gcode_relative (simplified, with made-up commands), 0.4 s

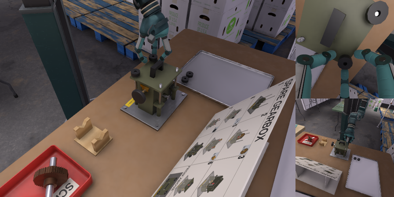R 263 -288 163, 0 0 -100, -67 74 0, 46, tips 0 -30 152, 27 16 152, -27 16 152. Base. Camera 120 -893 571, 14 69 -70, 98 -19 1

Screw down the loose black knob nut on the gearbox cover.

G91 G1 X-0.4 Y1.1 Z0.1 A-0.1 B0.0 C22.6 S46.8
M100 (thumb) 0.0 -1.5 0.5
